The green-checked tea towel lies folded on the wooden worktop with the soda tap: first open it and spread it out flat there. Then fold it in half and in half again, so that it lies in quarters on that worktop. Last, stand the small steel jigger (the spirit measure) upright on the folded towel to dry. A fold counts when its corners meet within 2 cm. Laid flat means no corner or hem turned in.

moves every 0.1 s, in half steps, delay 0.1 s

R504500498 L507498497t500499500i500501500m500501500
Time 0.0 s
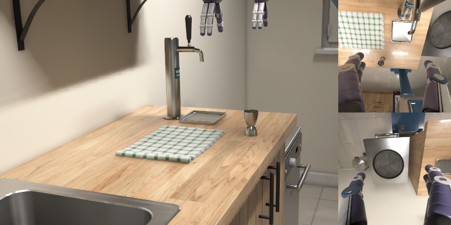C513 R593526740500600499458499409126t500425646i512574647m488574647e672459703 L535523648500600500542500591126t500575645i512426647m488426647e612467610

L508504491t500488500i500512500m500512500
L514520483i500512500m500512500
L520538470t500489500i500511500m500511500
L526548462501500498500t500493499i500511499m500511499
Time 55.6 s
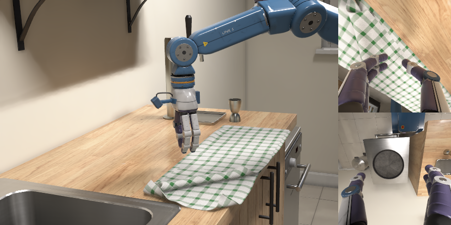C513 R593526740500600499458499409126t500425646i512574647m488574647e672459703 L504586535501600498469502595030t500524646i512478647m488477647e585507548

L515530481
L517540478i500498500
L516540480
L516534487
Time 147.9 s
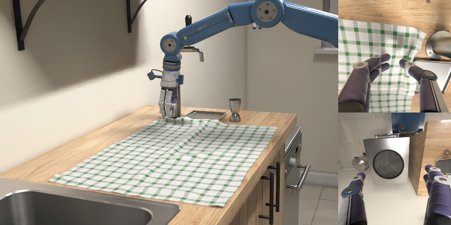C513 R593526740500600499458499409126t500425646i512574647m488574647e672459703 L494591643489599508537497593020t500519646i512483646m488482646e578507610

L509548497490496508500
L520544492494498501500
L528542487
L531538487
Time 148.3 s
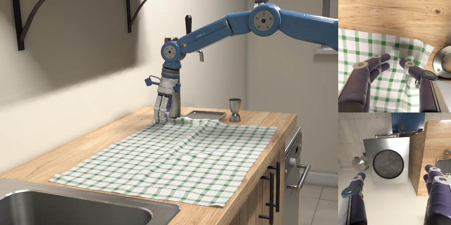C513 R593526740500600499458499409126t500425646i512574647m488574647e672459703 L489598645480598501533506594020t500519646i512483646m488482646e577513614

L531534487498500496500
L529526489
L526524491497500498500
L522524493496500502500t500501500
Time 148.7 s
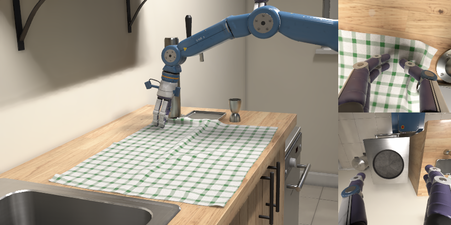C513 R593526740500600499458499409126t500425646i512574647m488574647e672459703 L488600645478597501532506594019t500519645i512483646m488482646e577515615

L519524493498498503500
L518524495497498505500
L516526494497498505500
L516526494497498505500
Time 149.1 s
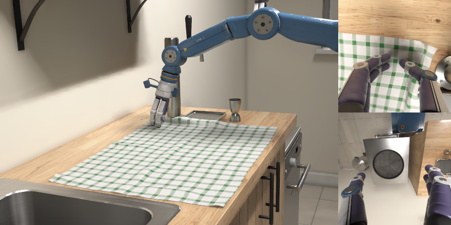C513 R593526740500600499458499409126t500425646i512574647m488574647e672459703 L485600647471596501531509595019t500518645i512483646m488482646e577516616

L516526494497500505500t500502501
L517526492498500503500
L522524488497500501500
L529522486
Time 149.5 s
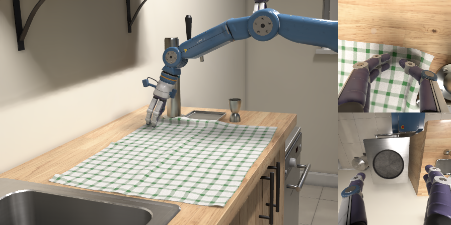C513 R593526740500600499458499409126t500425646i512574647m488574647e672459703 L481600649463593501530511595019t500519645i512483646m488482646e577517617

L532512485
L534500485
L539486481499498490500t500499500
L544482474500498486500
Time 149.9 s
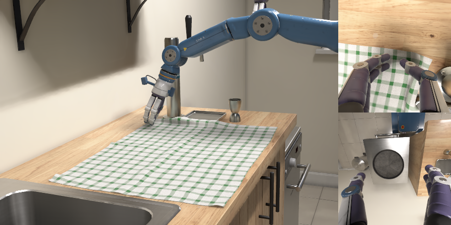C513 R593526740500600499458499409126t500425646i512574647m488574647e672459703 L479597649462592501530511595021t500520646i512483646m488482646e577516617

L549482463502498479500
L556484453505498472500
L556490453506500470500
L555498458503500473500
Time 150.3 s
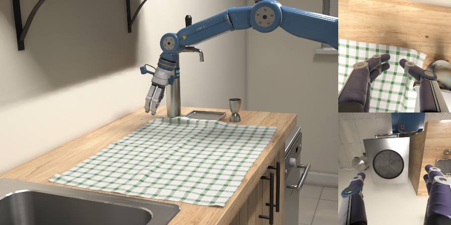C513 R593526740500600499458499409126t500425646i512574647m488574647e672459703 L482587645469595504529505596020t500519646i512483646m488482646e578510613

L552516470499500480500
hold
hold
hold
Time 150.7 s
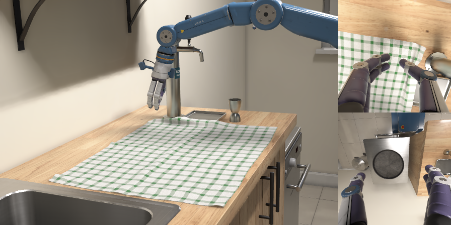C513 R593526740500600499458499409126t500425646i512574647m488574647e672459703 L484583641477597507529500596020t500519646i512483646m488482646e577508610

hold
L538526487498500492500
L541530489497500491500
L547540495494504491500
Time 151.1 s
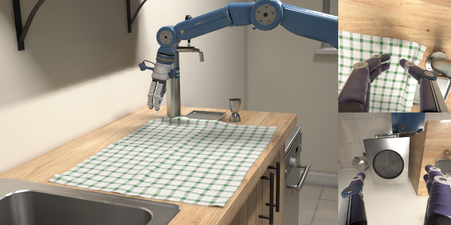C513 R593526740500600499458499409126t500425646i512574647m488574647e672459703 L484583641478597507529500596020t500519646i512483646m488482646e577508610

L552552501490508491500
L556558506488510489500
L558558508489510488500
L556556506491508489500
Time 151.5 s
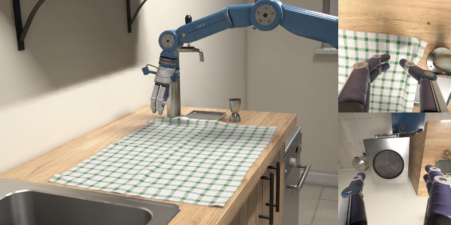C513 R593526740500600499458499409126t500425646i512574647m488574647e672459703 L488588644479598504534503594020t500519646i512483646m488482646e578509612

L549550502492506490500
L546544500
L543540500
L542536499
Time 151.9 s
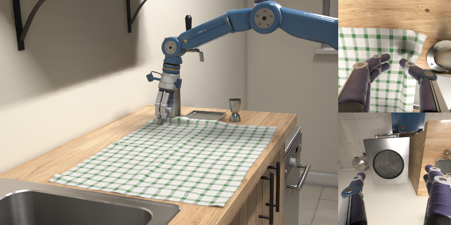C513 R593526740500600499458499409126t500425646i512574647m488574647e672459703 L491594647482598501538506592020t500519646i512483646m488482646e578511616

L540536498
L540534498
L541534496
L539534495
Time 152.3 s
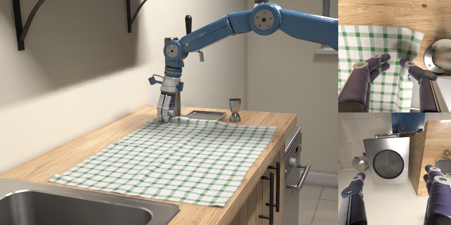C513 R593526740500600499458499409126t500425646i512574647m488574647e672459703 L493597650482598501538506592020t500519646i512483646m488482646e578513617

L538532494
L537532491
L537530489497500491500
L537528489
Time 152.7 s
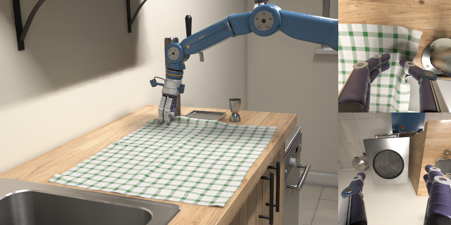C513 R593526740500600499458499409126t500425646i512574647m488574647e672459703 L494600652482598501538506592020t500519646i512483646m488482646e579514618

L536526486
L537526484t500501500
hold
Lt500502500
L536518483
